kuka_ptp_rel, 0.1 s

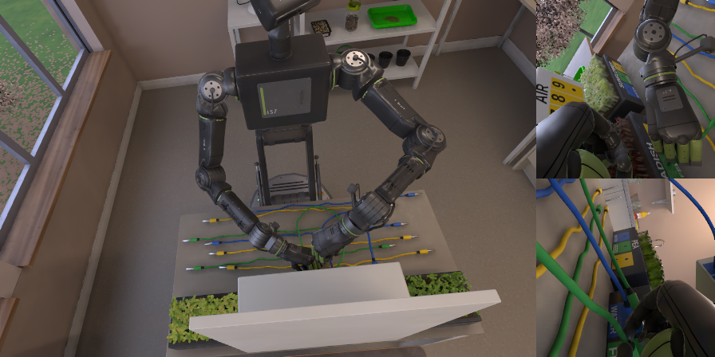R joints 30 16 -45 79 71 -29 -84, 564 27 34, 65 27 -71, 0 94 35, 0, tips 17 36 106, 19 54 108, 7 44 72, -10 40 64, -21 39 58. L joints 74 32 -70 85 90 -62 -49, 555 60 198, 28 0 -96, 0 100 1, 0, tips 14 -41 110, 22 -41 98, 6 -44 74, -10 -41 66, -22 -39 60. Torso joints 460. Base. Camera 830 -43 1035, -56 -4 -83, 7 99 -10

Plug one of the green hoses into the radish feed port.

R: SET_thumb({thumb_x -0.3, thumb_y -1.0, thumb_z 0.8})
R: SET_index({index_x -0.3, index_y 0.7, index_z 1.3})
R: SET_middle({middle_x 0.1, middle_y 0.1, middle_z -1.9})
R: SET_ring({ring_x 0.0, ring_y 0.0, ring_z -1.3})
R: SET_little({little_x 0.1, little_y 1.0, little_z -1.3})
L: PTP_REL {A1 0.00, A2 0.02, A3 0.00, A4 0.05, A5 -0.01, A6 0.00, A7 0.03}
